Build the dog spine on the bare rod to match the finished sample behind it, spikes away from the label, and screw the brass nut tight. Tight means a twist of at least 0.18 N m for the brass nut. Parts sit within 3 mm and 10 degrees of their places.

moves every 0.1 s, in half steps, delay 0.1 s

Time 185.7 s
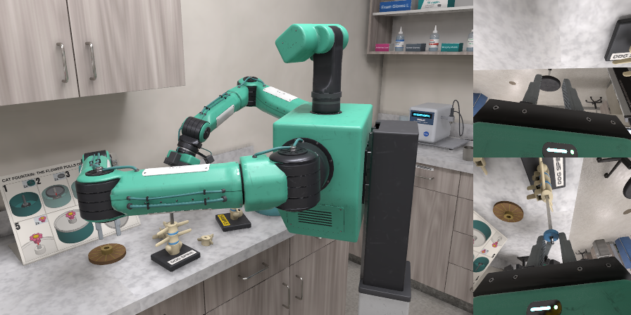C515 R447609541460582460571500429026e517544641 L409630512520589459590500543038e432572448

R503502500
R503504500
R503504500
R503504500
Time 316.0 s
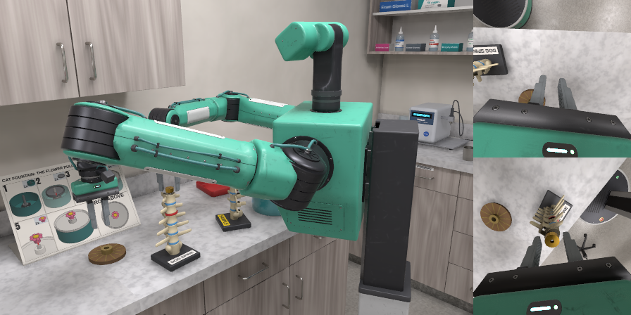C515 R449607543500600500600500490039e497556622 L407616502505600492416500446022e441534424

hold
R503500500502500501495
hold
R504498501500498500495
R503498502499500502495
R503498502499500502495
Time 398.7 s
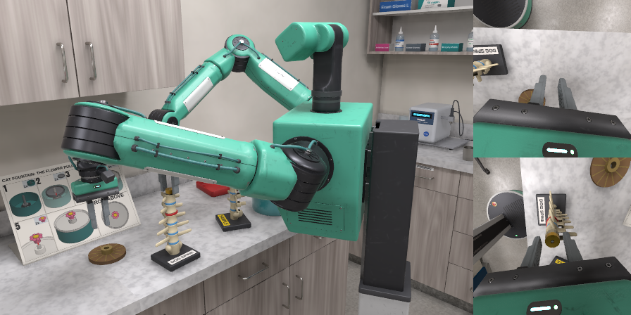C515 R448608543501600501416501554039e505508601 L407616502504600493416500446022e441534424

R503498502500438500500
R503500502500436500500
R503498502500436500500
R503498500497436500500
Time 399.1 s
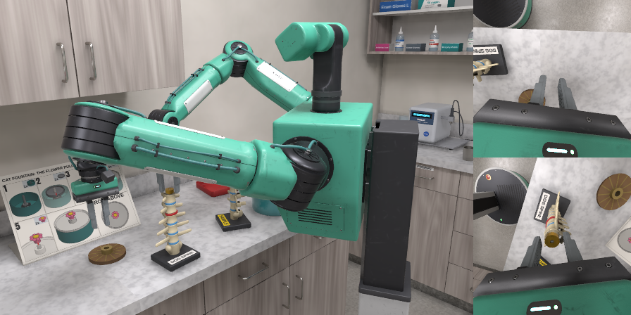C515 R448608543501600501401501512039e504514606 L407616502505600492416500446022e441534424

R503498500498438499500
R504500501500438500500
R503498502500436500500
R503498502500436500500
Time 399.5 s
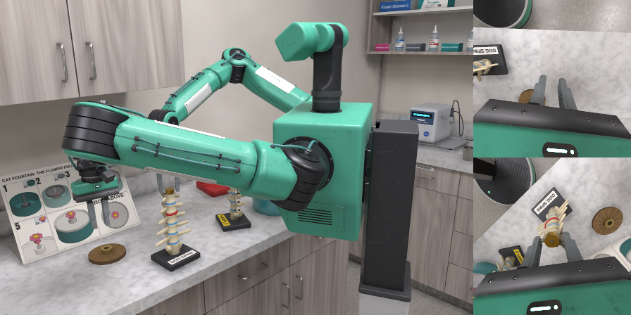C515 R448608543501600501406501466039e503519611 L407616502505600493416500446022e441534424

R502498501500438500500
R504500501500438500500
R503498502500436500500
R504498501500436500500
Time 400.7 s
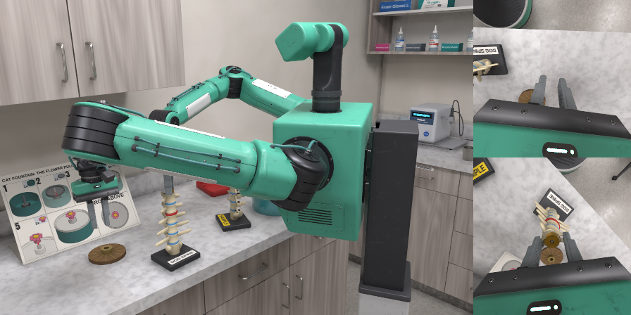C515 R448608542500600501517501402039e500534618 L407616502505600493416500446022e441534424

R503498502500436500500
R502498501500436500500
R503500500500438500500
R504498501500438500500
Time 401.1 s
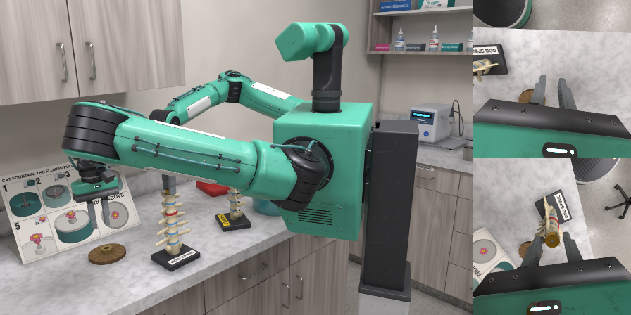C515 R449608542500600501560501420039e499538619 L407616502504600492416500446022e441534424

R503498502500446500500
R502498501500470500500
hold
hold
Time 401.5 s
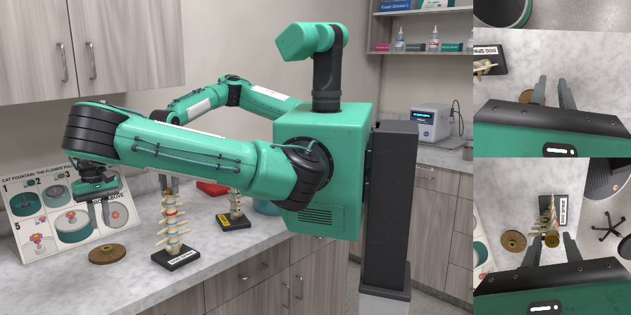C515 R449608543500600501581501442039e499540620 L407616502505600492416500446022e441534424

hold
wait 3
R504498501500500500495
hold
R504498501499500502495
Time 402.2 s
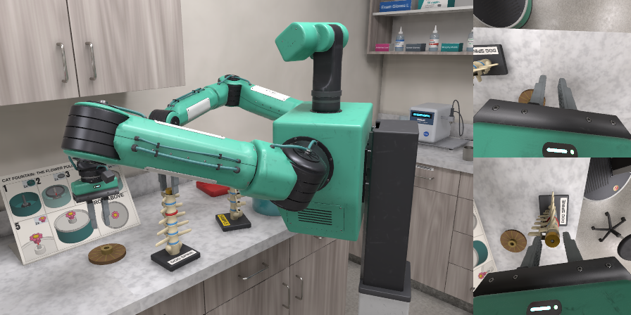C515 R449608542500600501581501441034e499540620 L407616502505600492416500446022e441534424

hold
R503500502500500500495
hold
R502500501500500500495
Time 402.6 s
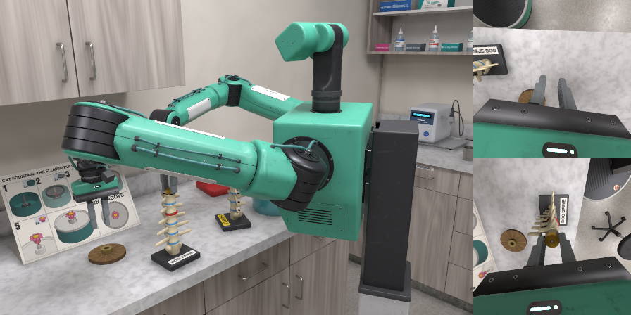C515 R449608542500600501581501441025e499540620 L407616502504600492416500446022e441534424

hold
R502498501500500500495
R503498502500500500504
hold
hold
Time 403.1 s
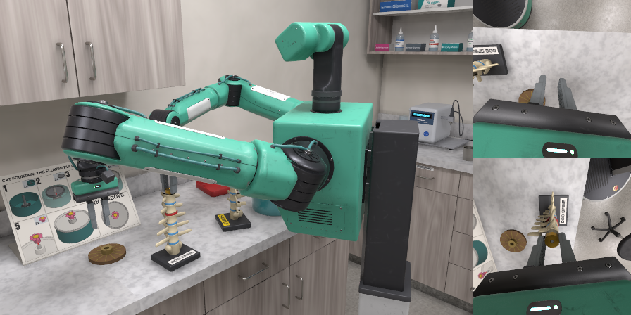C515 R449608542500600501581501442025e499541620 L407616502504600492416500446022e441534424

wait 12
R503498500
hold
hold
hold
hold
R504498501500510500500
R504498501500524500500
R504498501500530500500
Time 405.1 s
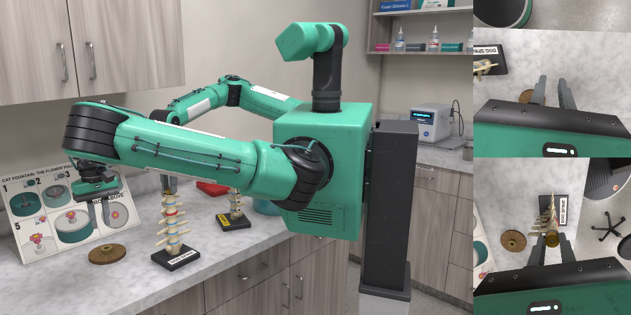C515 R449608542500600501578501438025e499540620 L407616502505600492416500446022e441534424

R503498500500522500500
hold
hold
hold
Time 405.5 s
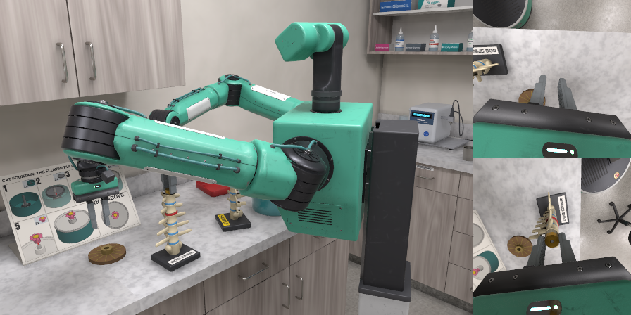C515 R449608542500600501570500428025e499540620 L407616502504600492416500446022e441534424

R503498500499500502514e495528506
hold
hold
hold
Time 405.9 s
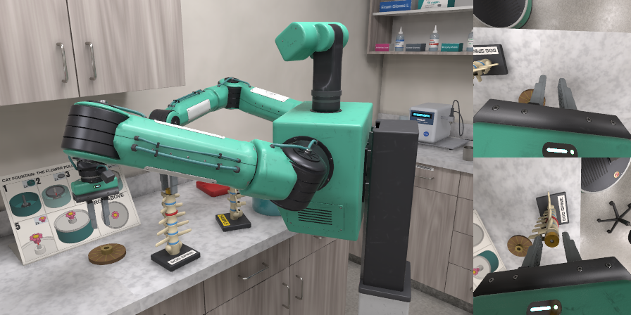C515 R449608542500600500570500428039e498543621 L407616502505600492416500446022e441534424

hold
R503500502
hold
hold
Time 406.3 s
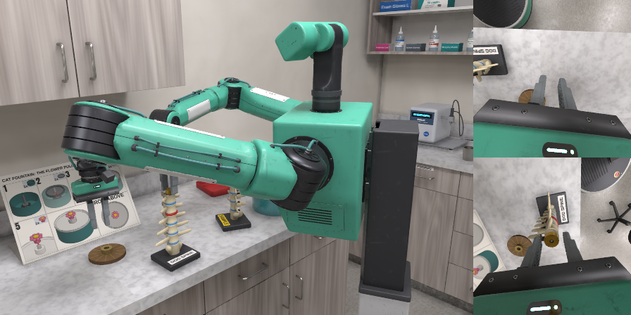C515 R449608542500600500570501428039e498543621 L407616502504600493416500446022e441534424

hold
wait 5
R504498501500500500495
hold
R503498500500500500495
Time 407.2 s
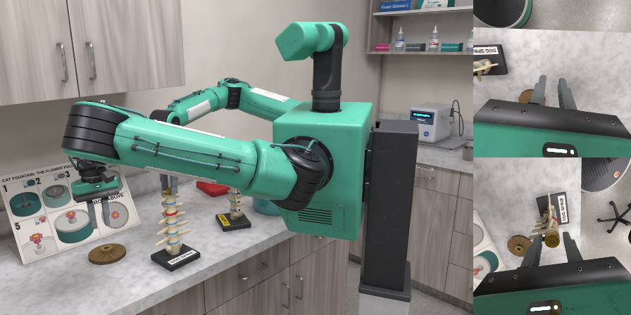C515 R449608542500600500570500428034e498543621 L407616502505600492416500446022e441534424

R502498501
R503498502500500500495
hold
R504498501500500500495
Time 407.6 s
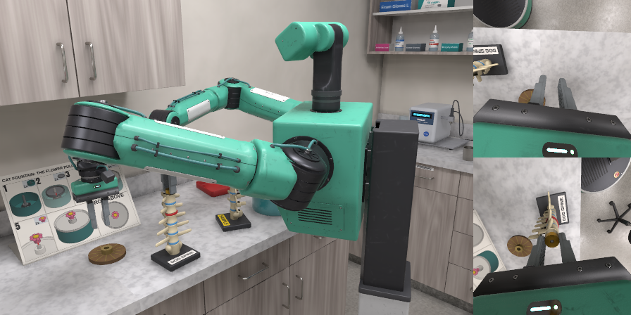C515 R449608542500600500570500428025e498543621 L407616502505600493416500446022e441534424

hold
R504498501500500500495
R504498501500500500504
hold
hold
hold
hold
hold
R503498502
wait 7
R503498502500504500500
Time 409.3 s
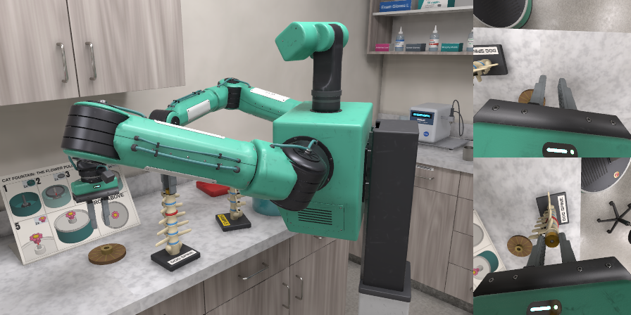C515 R449608542500600500570500428025e498543621 L407616502505600493416500446022e441534424

R503498502500516500500
R504498501500528500500
R504498501500532500500
R504498501500532500500
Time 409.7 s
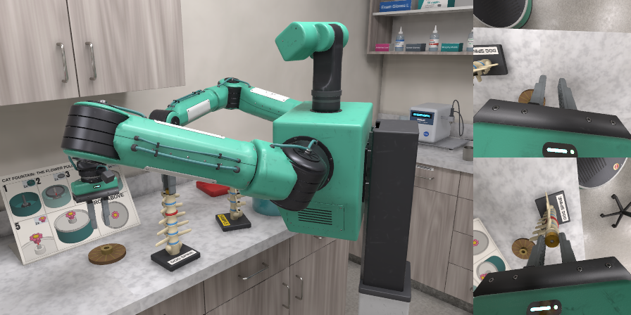C515 R449608542500600500557500418025e498543621 L407616502505600492416500446022e441534424

R504498501500532500500
R504498501500532500500
R504498501500532500500
R504498501502532501500
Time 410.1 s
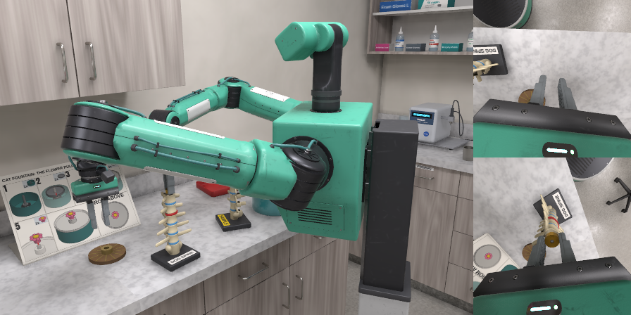C515 R448608542500600500537500407025e499542621 L407616502505600492416500446022e441534424

R502498501502532501500
R503498500500532500500
R503498500500532500500
R503498500500530500500
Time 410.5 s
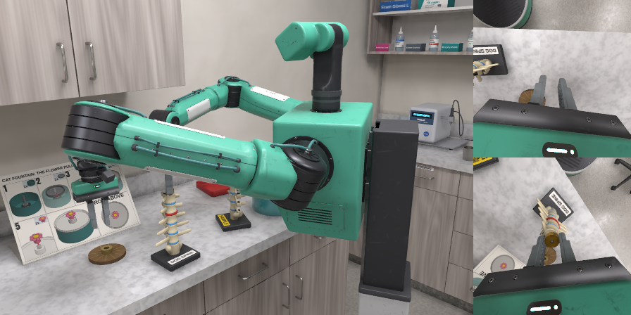C515 R448608542500600501515501401025e498541620 L407616502504600492416500446022e441534424

R502498501500522500500
R503498502500514500500
R503498502499512502500
R502498501499512502500
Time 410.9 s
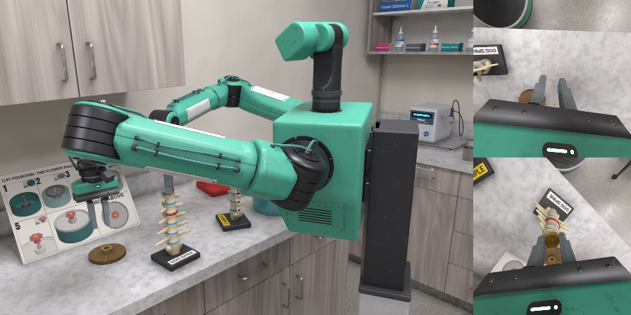C515 R448608542500600501502501400025e499541620 L407616502505600493416500446022e441534424

R502498501500512500500
R503498500500512500500
R503498500500510500500
R503498500502510501500
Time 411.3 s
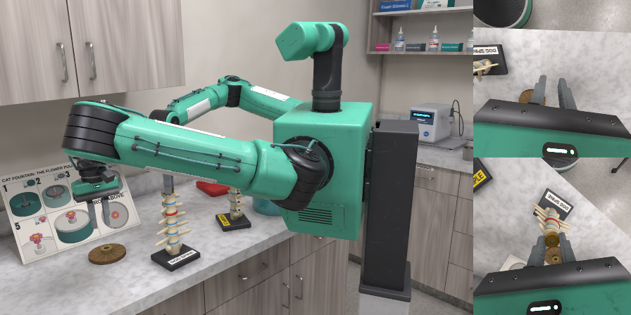C515 R448608542500600500495500400025e499541620 L407616502505600492416500446022e441534424

R503498502502512501500
R503498502500512500500
R504498501500512500500
R504498501500512500500
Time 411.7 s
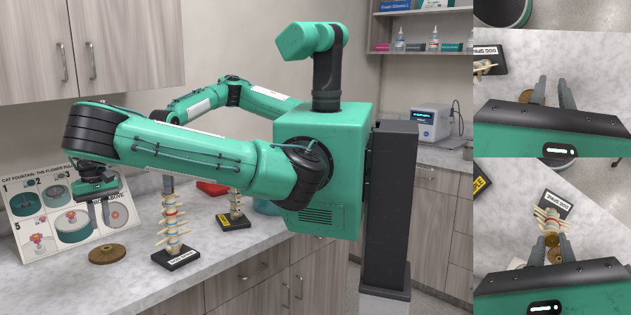C515 R448608543500600501487501401025e499541620 L407616502505600493416500446022e441534424

R503498500500512500500
R503498500500512500500
R503498500499512502500
R503498502499512502500
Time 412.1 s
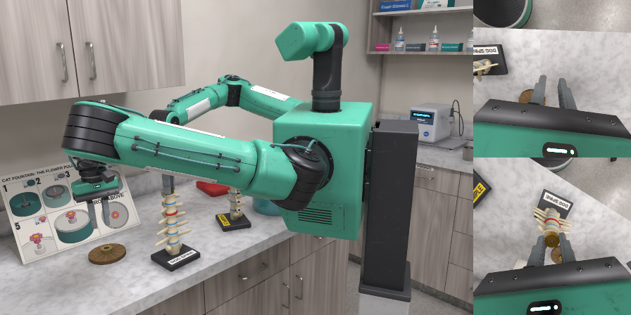C515 R448608543500600501479501402025e499540620 L407616502504600492416500446022e441534424

R503498502500512500500
R503498502500510500500
hold
hold
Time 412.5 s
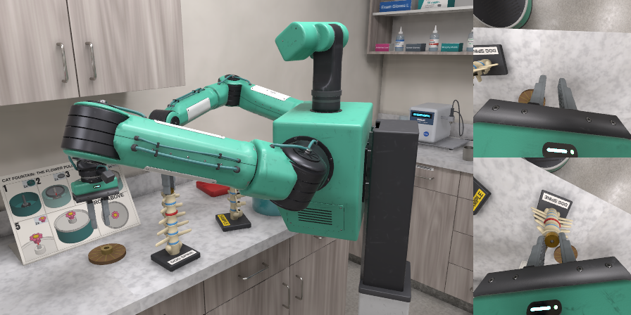C515 R448608543500600500473500404025e499540620 L407616502505600493416500446022e441534424

R503498500500504500500
R503498500500522500500
R504498501500546500500
R503498502502560501500
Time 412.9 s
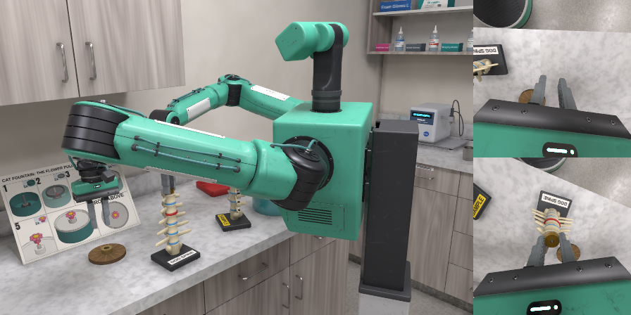C515 R448608543500600500459501409025e499540620 L407616502505600492416500446022e441534424

R503498502502564501500
R504498501500566500504
R504498501499566502500
R502498501499564502500
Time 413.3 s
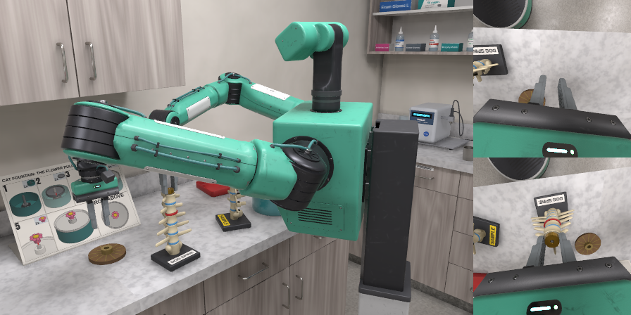C515 R448608543500600501422500438025e499538620 L407616502505600492416500446022e441534424

R503498502500564500500
R503498502500564500500
R504498501500564500500
R503498500500564500500
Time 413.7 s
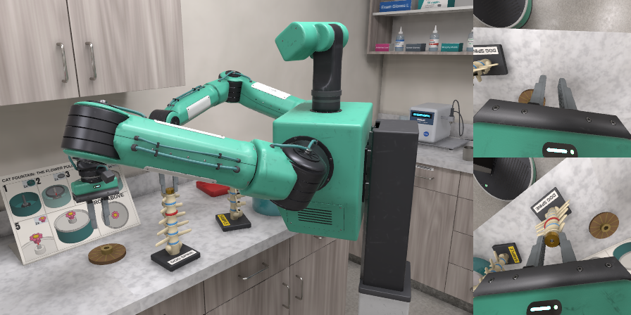C515 R448608543500600500402500479026e500536619 L407616502505600492416500446022e441534424

R503498500500562500500
R503498502500544500500
hold
hold
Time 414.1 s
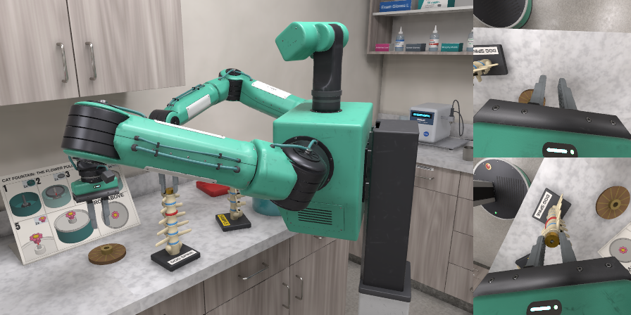C515 R448608543501600500400500510026e500535619 L407616502505600493416500446022e441534424

R503498502500500500514
R503498502500500500513
hold
hold
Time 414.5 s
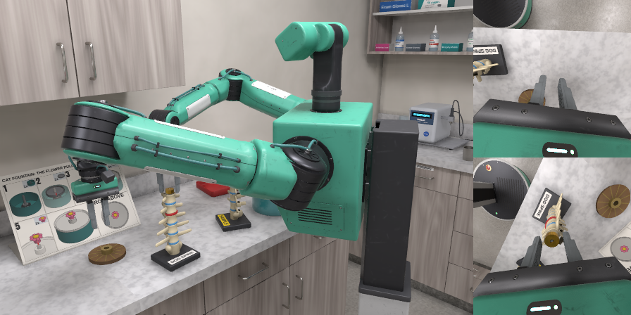C515 R448608543501600500400501510038e500535619 L407616502505600492416500446022e441534424

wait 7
R503498500500490500500
R503498500500466500500
R503498500500446500500
R504500501500438500500
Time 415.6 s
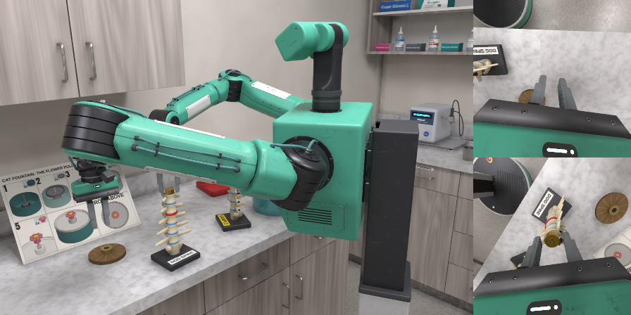C515 R448608543501600501401501488038e499537619 L407616502504600493416500446022e441534424

R504500501500436500500
R504498501500436500500
R503498502500436500500
R503500502500438500500
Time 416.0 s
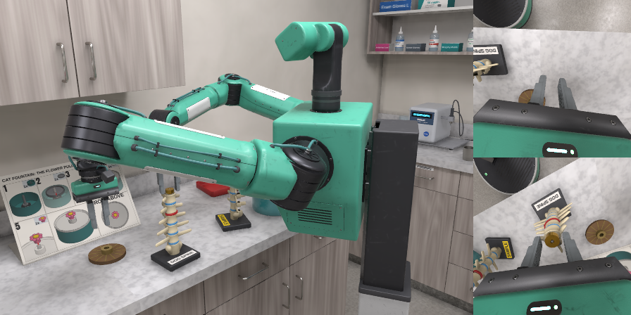C515 R448608543500600501417501445038e499540620 L407616502505600493416500446022e441534424

R502498501500438500500
R503498500500436500500
R504498501500436500500
R504498501500436500500
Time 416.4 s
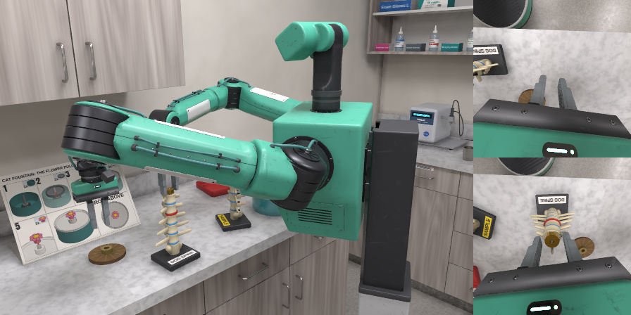C515 R448608543500600501450501413038e498544621 L407616502505600493416500446022e441534424

R503498502500438500500
R502500501500438500500
R503500500501436498500
R503498500501436498500
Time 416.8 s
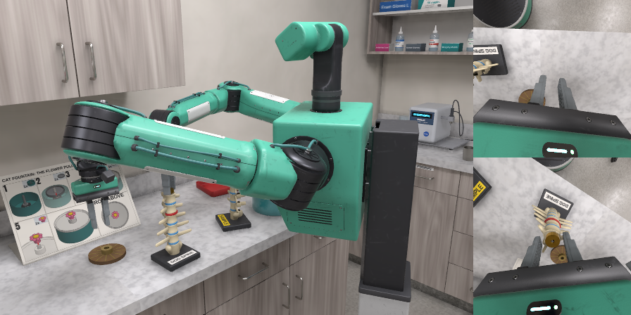C515 R448608543500600501488501401038e498546621 L407616502504600492416500446022e441534424

R503498500500436500500
R503498502500438500500
R505498504500438500500
R504498501500436500500
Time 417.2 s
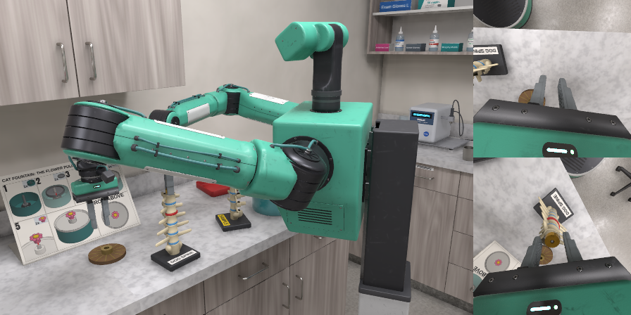C515 R449608543500600501539501408038e497550622 L407616502505600493416500446022e441534424

R503498500500436500500
R503498500500436500500
R503500500500436500500
R504500501500436500500
